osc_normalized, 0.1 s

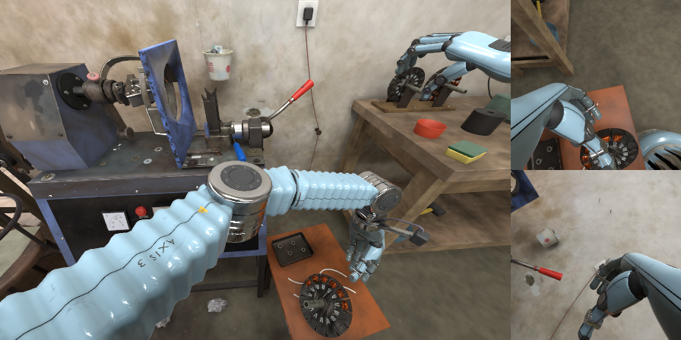R 620 -430 1111, 59 0 -80, 72 45 53, 70, tips 16 46 128, 25 132 128, 7 133 127, -11 133 122, -27 136 106. L 336 -283 723, -55 53 -64, -24 64 73, 70, tips 16 -46 128, 25 -132 127, 7 -132 127, -11 -133 123, -28 -135 107. Camera 177 -7 1227, 76 -6 -65, -7 -100 0

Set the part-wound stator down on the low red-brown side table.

[0.000, 0.000, 0.000, 0.000, 0.000, 0.000, -0.30, 0.000, 0.000, 0.000, 0.000, 0.000, 0.000, 0.000, 0.000, 0.000, 0.000, 0.000, 0.000, 0.000, 0.000, 0.000, 0.000, 0.000, 0.000, 0.000, 0.000, 0.000, -0.29, 0.000, 0.000, 0.000, 0.000, 0.000, 0.000, 0.000, 0.000, 0.000, 0.000, 0.000, 0.000, 0.000, 0.000, 0.000]
